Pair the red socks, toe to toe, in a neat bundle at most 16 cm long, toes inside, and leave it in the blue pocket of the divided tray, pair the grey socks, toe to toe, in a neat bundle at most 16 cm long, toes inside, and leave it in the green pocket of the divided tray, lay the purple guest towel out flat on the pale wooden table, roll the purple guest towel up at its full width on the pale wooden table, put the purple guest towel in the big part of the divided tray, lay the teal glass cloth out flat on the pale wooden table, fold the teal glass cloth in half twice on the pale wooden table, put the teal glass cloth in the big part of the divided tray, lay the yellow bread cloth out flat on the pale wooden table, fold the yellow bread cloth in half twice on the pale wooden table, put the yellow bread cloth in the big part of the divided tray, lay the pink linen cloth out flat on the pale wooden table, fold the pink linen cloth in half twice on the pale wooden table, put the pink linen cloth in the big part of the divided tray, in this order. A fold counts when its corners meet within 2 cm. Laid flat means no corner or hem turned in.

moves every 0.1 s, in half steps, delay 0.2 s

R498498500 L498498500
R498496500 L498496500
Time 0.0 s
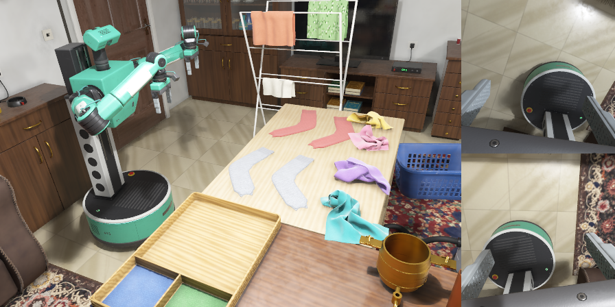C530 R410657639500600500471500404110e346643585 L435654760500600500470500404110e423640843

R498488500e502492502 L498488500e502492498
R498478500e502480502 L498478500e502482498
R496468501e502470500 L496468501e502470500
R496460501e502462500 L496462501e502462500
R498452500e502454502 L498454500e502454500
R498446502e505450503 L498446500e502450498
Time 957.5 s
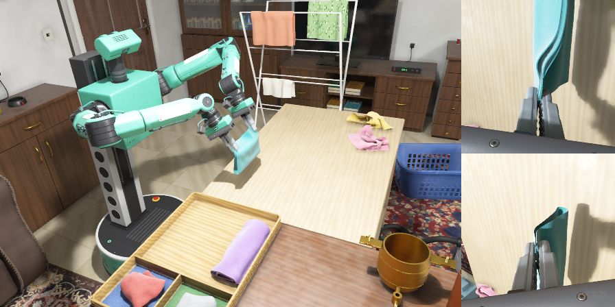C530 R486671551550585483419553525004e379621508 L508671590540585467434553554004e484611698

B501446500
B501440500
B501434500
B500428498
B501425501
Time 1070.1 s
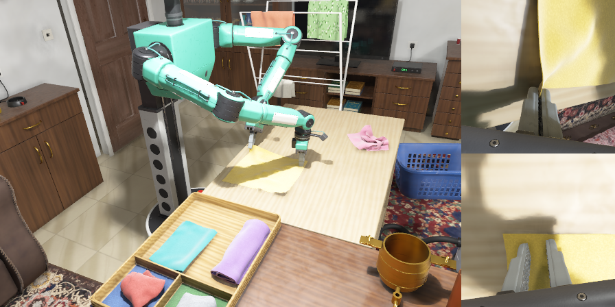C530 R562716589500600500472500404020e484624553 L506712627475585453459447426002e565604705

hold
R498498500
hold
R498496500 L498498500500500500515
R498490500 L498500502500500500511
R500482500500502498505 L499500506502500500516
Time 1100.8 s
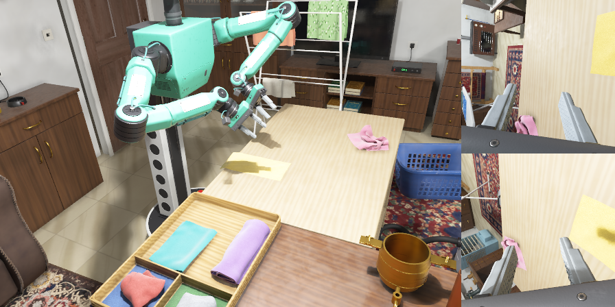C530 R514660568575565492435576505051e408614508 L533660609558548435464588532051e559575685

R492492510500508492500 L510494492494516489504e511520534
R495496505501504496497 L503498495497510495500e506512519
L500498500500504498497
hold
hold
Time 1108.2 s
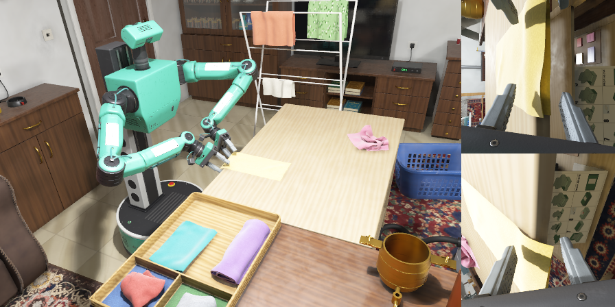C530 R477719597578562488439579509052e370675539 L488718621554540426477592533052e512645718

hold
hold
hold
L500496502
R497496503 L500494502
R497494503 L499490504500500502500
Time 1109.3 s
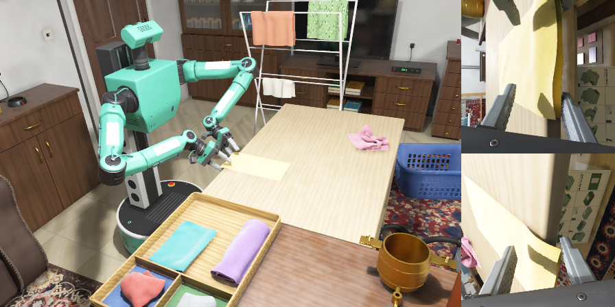C530 R478717597578562488439579509052e371674538 L489715621554541426476591533052e512643720

R498488500 L496488501
R498486502 L498486502
R498486502 L500488502
R500488502 L500488502
R502488502 L502488500
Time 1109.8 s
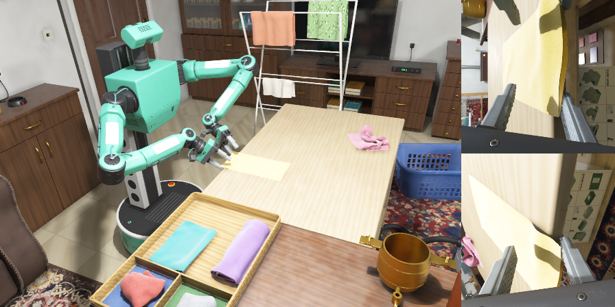C530 R477714597578562488439579509052e370673538 L489712621554541426476591533052e512640720

R502488502 L506488499
R504488501 L506492499
R504490499 L504494499
hold
hold
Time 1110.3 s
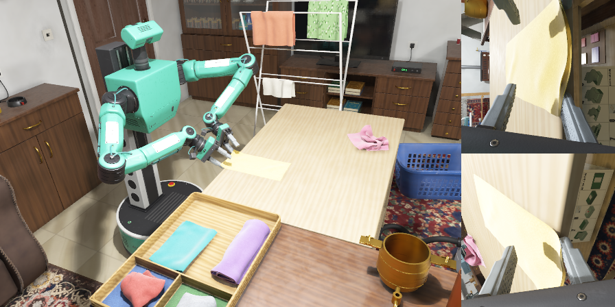C530 R478711597578562488439579509052e371671538 L490710620554541426476591533052e512638720

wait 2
R496502501500500500490 L498502502500502500490
R494504499500500500479 L497506505500502500479
R494504501 L495510507500500500500
R495504503500500500490 L493512508500500500489
R493504504 L493512508
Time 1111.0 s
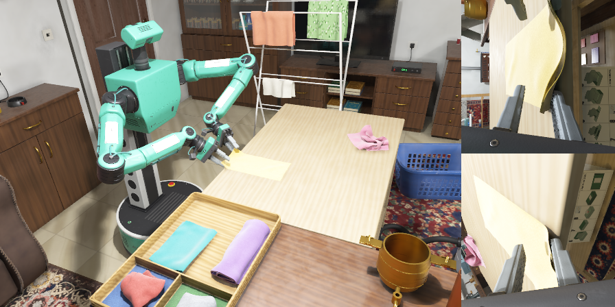C530 R477712597578562488439579509031e370672538 L490711621553541426476591533031e512639721

R492506502500500500489 L495510507500500500490
R492508502 L497508507
R493510504500500498490 L497510507500500500490e499506496
R493510504 L495510507e499506496
R493508504 L495508507e500508498
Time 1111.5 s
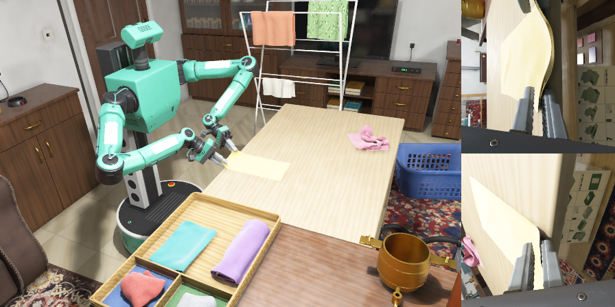C530 R476714597578561488439579509002e368673538 L489714622553541426476591533002e512642721

R494504501 L495506505e500506498
hold
L498500502500500500500
hold
hold
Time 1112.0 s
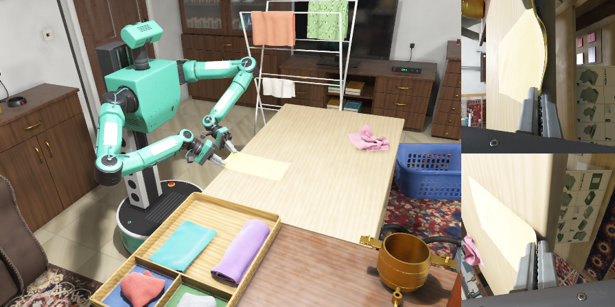C530 R475715597579560488440580509002e367674538 L488715623553540426476591533002e512643720

R498500502504502501500 L498496502500498508500
R497494503510504498500 L498492502499496516500
R497486503515506495500 L500484502499494525500
R498476500519508492500 L502476500498494529500
R498468502521508491500 L502466498499494533500
R500462502519506494500e491486494 L502460498499494533500e500462531
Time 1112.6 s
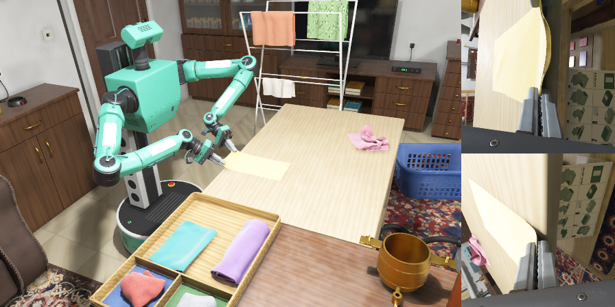C530 R475713597580559491444580520002e365674538 L489713623549548427461587531002e513641725

R500454500515504503500e503470493 L502450498502496526500
R502446498510502510500e510460492 L503442497506498519500
R504434499509500514500e519452494 L507432496507500515500
R506428501507500515500e523450495 L509428496507500515500
R508420500508500517500 L510420498509500514500
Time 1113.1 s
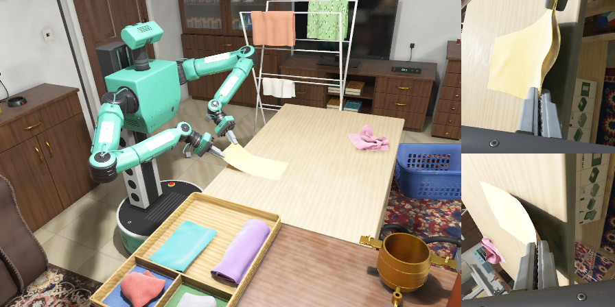C530 R475701597578563496442575532002e365666536 L490700622540560430442575532002e512627731

R508416500507500515500 L508418500510500516500
R506416499509500514500 L506420501508500517500
R503418497507500515500 L506422499507500515500
R503420497507500513500 L503424497507500513500e472438514
R504422499506500511500 L502426498506500511500e472446514
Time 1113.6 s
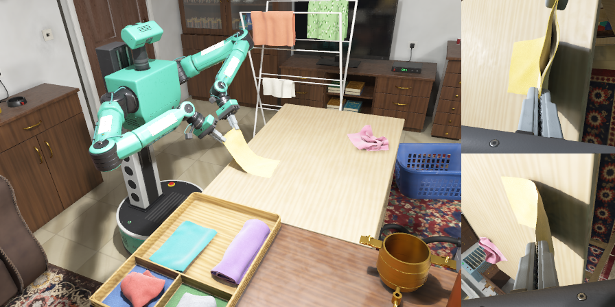C530 R477680596569573501432564537002e371654535 L492680621531570435433564537002e506608737

R506424501506500511500 L502426500506500511500e476456513
R508426500504500511500 L506426499506500511500e483468514
R508426498504500511500 L508422498506500511500e486476513
R504426499506500511500 L508424498506500511500e490484510
R502424500506500511500 L504422501504500511500e492486510
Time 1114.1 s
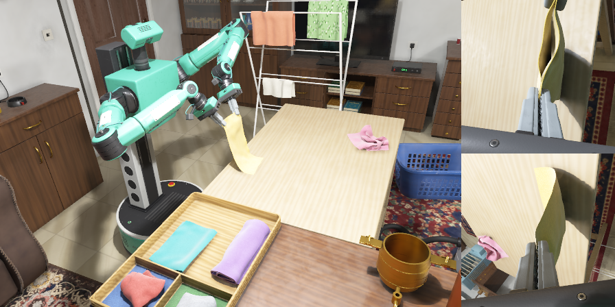C530 R479661595561579505426554540002e377643537 L494661620523576439427555541002e500596741

R504428499504502509500 L501426504504500509500e493490508
R504442501504502507500 L501440504504500507500e494494501
R502458502503500505500 L502458502504500507500
R500476500 L500476500
R500490500500500502500
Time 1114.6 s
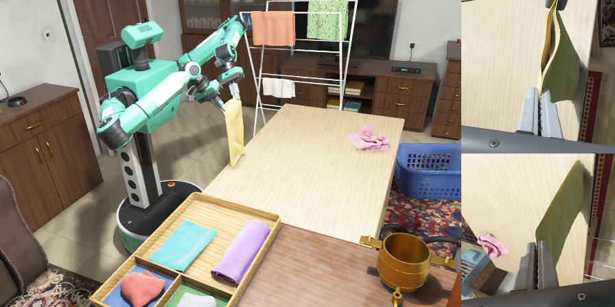C530 R480645595555583508422547542002e382635539 L495644620517580442423547543002e498593743

hold
hold
hold
hold
hold
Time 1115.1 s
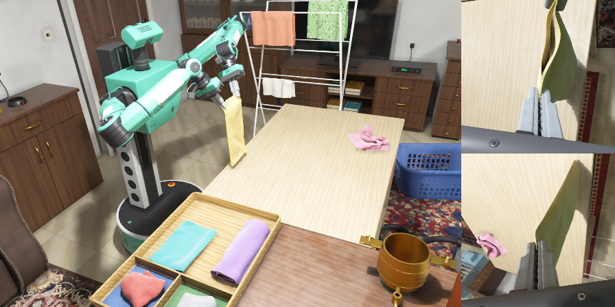C530 R480644595554584509422546542002e383635539 L495643620517580443423547543002e498593743

hold
hold
hold
hold
hold
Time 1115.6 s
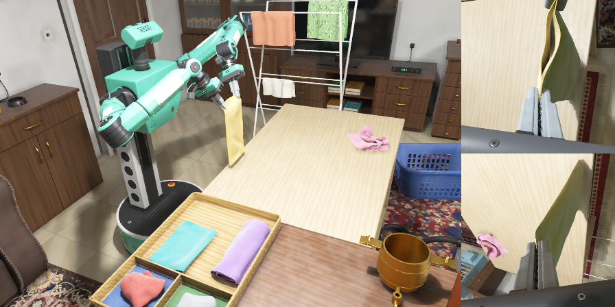C530 R480644595554584508422546542002e383635539 L495643620517580443423547543002e498593743

hold
hold
hold
hold
hold
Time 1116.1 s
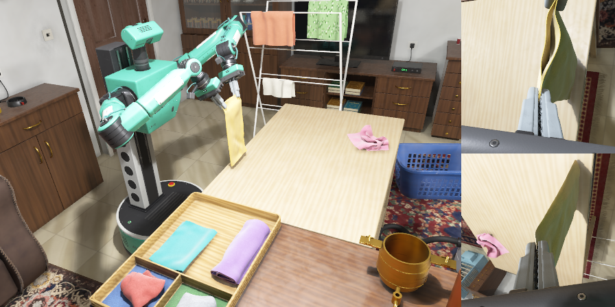C530 R480644595554584508422546542002e383635539 L495643620517580443423547543002e498593743

R500500502 L502504500
R504504499500500498500 L507512496
R511510494 L513518493
R518514488502500498500 L517520492500502500500
R524514487 L522518489
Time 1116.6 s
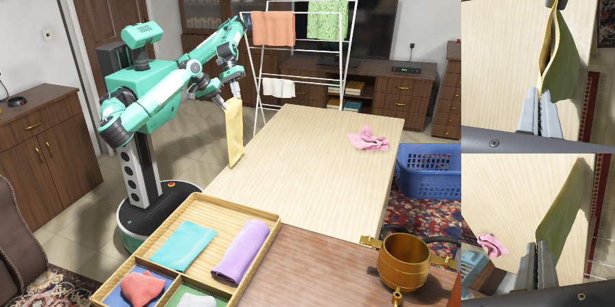C530 R481645594555583508422547542002e383635539 L496646619517580443423547543002e499595742

R530514487e513504503 L528516486
R530514487 L527516484
R530516485 L527516484
R525522484 L528522486
R525526484 L528526486e506516480
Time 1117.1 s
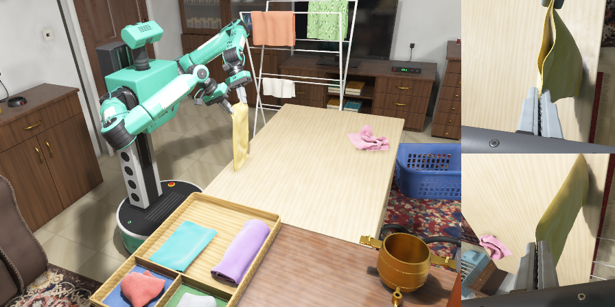C530 R489649590555583509422547542002e385637540 L503651614516580443423547544002e501599738

R528530486 L528530486
R529530484 L528530488
R530532485 L532532487
R530534487 L534532485
R530536485 L533534483
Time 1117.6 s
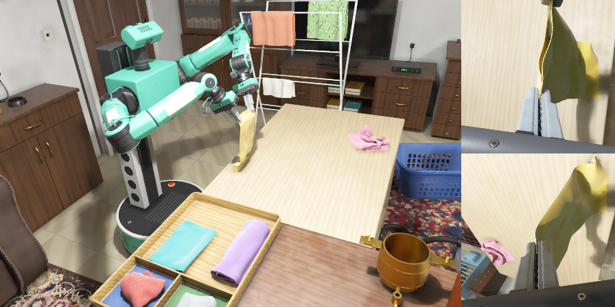C530 R496658585555583509422547543002e388642540 L511659610516580443423547544002e504604734

R529538484 L529534482
R526532486 L524528487
R520522488 L519522492e505514485
R509510496 Le502506491
L500502502
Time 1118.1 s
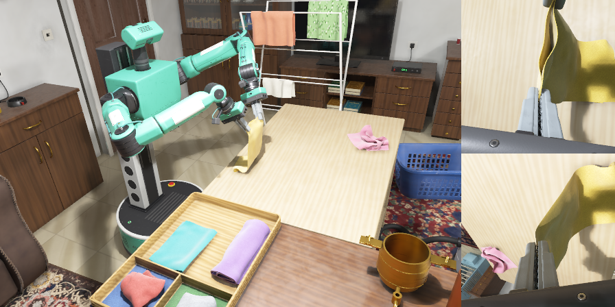C530 R504666581555583509422547543002e391646541 L518667606516580443423547543002e506610730

hold
hold
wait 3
R493488506 L493488506
R486476509 L486476511
R474464514 L473462516
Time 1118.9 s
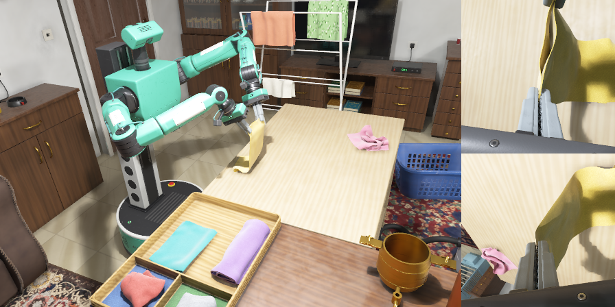C530 R504667581555583509423547543002e391646541 L519667606516580442423547543002e506609730

R467456519498500500500 L465454520500498498500
R463452520 L461452521
R462452522 L462454522e487472515
R462454522500500500500 L462456522e487472517
R460454523 L458456525e486474519
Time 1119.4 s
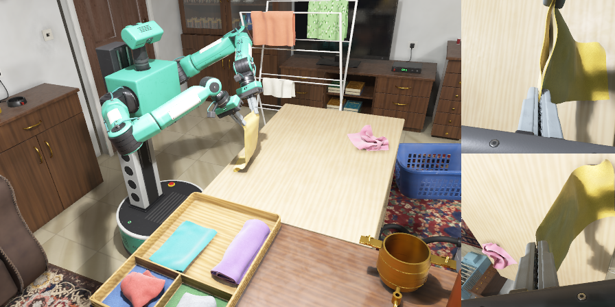C530 R497657585555583508423547542002e388641540 L511658610518580442423548542002e503603735

R458456523 L456454526500500502500e486476519
R456456526 L454456526e488476519
R454454526500500502500 L452458527e487476517
R452458527 L450462525500500502500e487478515
R452468527501500504500 L452474527e489484517
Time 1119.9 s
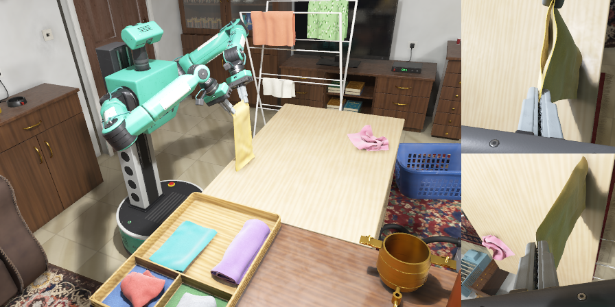C530 R486646590556583508423548542002e384635540 L501646616517580442423547542002e499595741

R451480527 L455484530502500502500e491488516
R447494530 L451496531e491488516
R444502533502500502500 L445504530502500502500e491488516
R445506530 L446508532e491490516
R452510527 L453508530500500502500e493492516
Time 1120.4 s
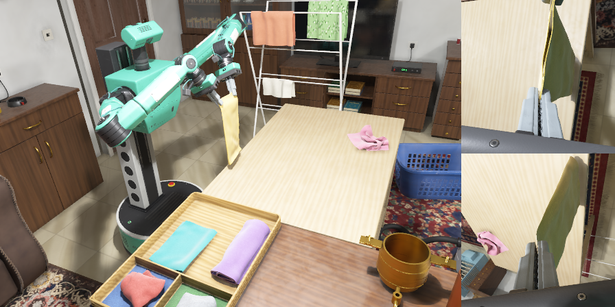C530 R474641597554584509422546542002e379633538 L488642623516581443422546543002e496590746

R470514521501500504500 L468512523501500504500
R484518514 L484518514
R495532507 L495532507
R498540502e491516496 L497540503
R497538503 L497538503
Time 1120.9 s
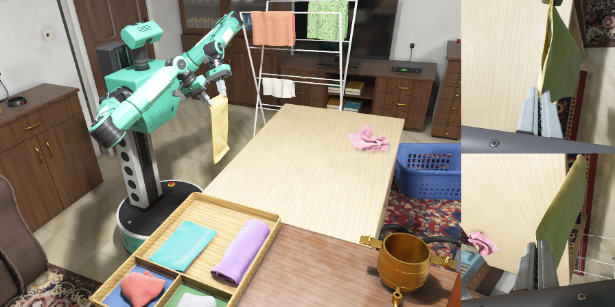C530 R465644603553584510421544543002e376635537 L480646628515581444421544543002e495590748

R497528503 L497530503e505506493
R497516505 L499516504e503500495
hold
hold
hold
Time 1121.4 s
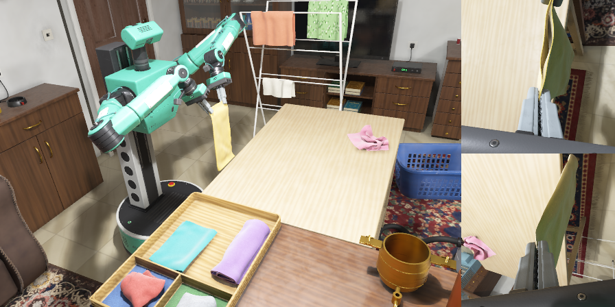C530 R465652603553584510421544543002e374637537 L479654628515581444421544543002e496591747

hold
hold
L500496502
hold
hold
